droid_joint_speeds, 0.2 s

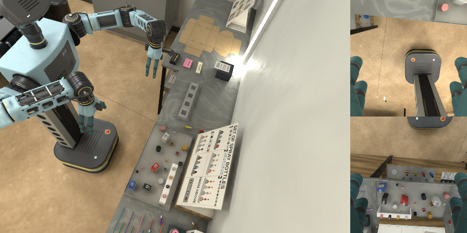R joints -19 131 45 122 132 -85 -38, 356 -202 399, 0 0 -100, 0 100 0, 112, tips 19 -66 131, 19 66 131, -19 66 131, -19 -66 131. L joints 96 35 -70 84 -87 114 -40, 506 179 389, 0 0 -100, 0 -100 0, 112, tips 19 66 131, 19 -66 131, -19 -66 131, -19 66 131. Torso joints 724. Base. Camera 693 -565 1198, -1 51 -86, 96 24 13

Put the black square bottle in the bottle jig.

[0.02, -0.02, 0.00, 0.02, 0.00, -0.01, 0.01, 0.00, 0.000, 0.000, 0.000, 0.000, 0.000, 0.000, 0.000, 0.000, 0.000, 0.000, 0.000, 0.000, 0.00, 0.01, 0.01, 0.03, 0.01, 0.00, 0.02, 0.00, 0.000, 0.000, 0.000, 0.000, 0.000, 0.000, 0.000, 0.000, 0.000, 0.000, 0.000, 0.000, 0.000, 0.090, -0.004, -0.36]
